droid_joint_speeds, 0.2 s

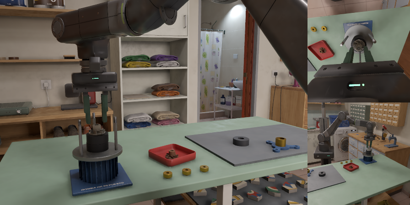R joints -55 53 39 0 88 34, 504 511 172, 0 0 -100, -35 94 0, 31. Torso joints 430. Camera -165 350 318, 99 1 -16, 1 -100 -1

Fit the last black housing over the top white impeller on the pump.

[0.08, -0.08, -0.22, 0.00, 0.30, -0.08, 0.72, 0.000]
